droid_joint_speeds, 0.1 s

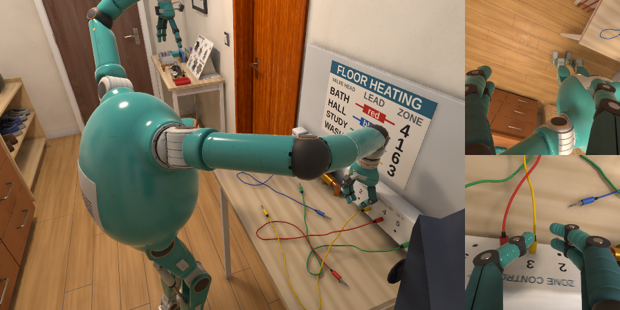R joints 82 92 -87 82 105 -76 -77, 438 -534 138, 1 0 -100, 14 99 0, 20, tips 0 -19 145, 12 17 147, -12 18 147. L joints 164 85 -114 95 -45 115 -48, 299 310 518, 0 0 -100, 0 -100 0, 126, tips 0 75 145, 12 -74 147, -12 -74 147. Torso joints 486. Base. Camera -294 -835 786, 51 66 -55, 78 -63 -3

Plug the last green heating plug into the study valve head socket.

[0.06, 0.07, 0.12, 0.77, -0.18, 0.02, -0.06, 0.82, 0.000, 0.000, 0.000, 0.000, 0.000, 0.000, 0.000, 0.000, 0.000, 0.01, 0.01, 0.00, 0.01, 0.00, 0.01, 0.01, 0.00, 0.000, 0.000, 0.000, 0.000, 0.000, 0.000, 0.000, 0.000, 0.000, -0.001, 0.000, 0.000, 0.00]
